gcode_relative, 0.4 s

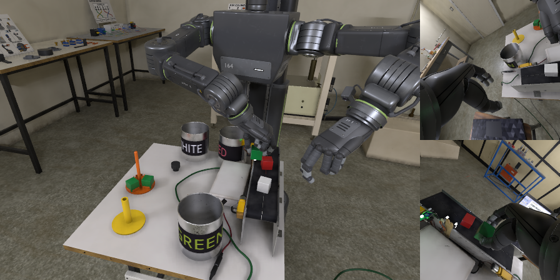R 422 172 836, -14 -5 -99, -34 94 0, 25, tips 13 19 104, 20 57 105, 6 57 105, -8 34 48, -18 34 43. L 548 340 902, 0 0 -100, -77 64 0, 44, tips 13 -11 104, 20 -68 106, 5 -68 105, -8 -34 55, -19 -34 49. Base. Camera 1010 344 1196, -77 -42 -48, -48 87 2

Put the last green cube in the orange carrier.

T1 G91 G1 X8.7 Y-43.2 Z-0.1 A0.1 B-0.1 C-15.8 S10.6
T1 M100 (ring) -0.9 0.9 0.1
T2 G91 G1 X0.0 Y0.0 Z0.0 A0.0 B0.0 C0.0 S44.5
